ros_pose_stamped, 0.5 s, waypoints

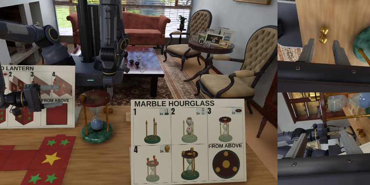R 474 -9 194, -29 96 0, 0 -1 -100, 70. L 299 186 110, -1 0 -100, 100 0 -1, 38. Base. Camera 1221 332 615, -89 0 -46, -2 100 3
right_pose: {position: {x: 0.4735, y: -0.0092, z: 0.1938}, orientation: {x: -0.701, y: -0.102, z: 0.106, w: 0.698}}
right_gripper: {position: 0.0697}
left_pose: {position: {x: 0.2986, y: 0.1861, z: 0.1102}, orientation: {x: -0.708, y: -0.706, z: 0.002, w: 0.003}}
left_gripper: {position: 0.0377}
base: {forward: 0.0000, left: 0.0000, turn_left: 0.000}

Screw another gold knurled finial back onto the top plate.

right_pose: {position: {x: 0.4737, y: -0.0089, z: 0.1938}, orientation: {x: -0.701, y: -0.103, z: 0.106, w: 0.698}}
left_pose: {position: {x: 0.3015, y: 0.1889, z: 0.0129}, orientation: {x: -0.708, y: -0.707, z: 0.000, w: 0.001}}
base: {forward: 0.0001, left: 0.0000, turn_left: 0.000}
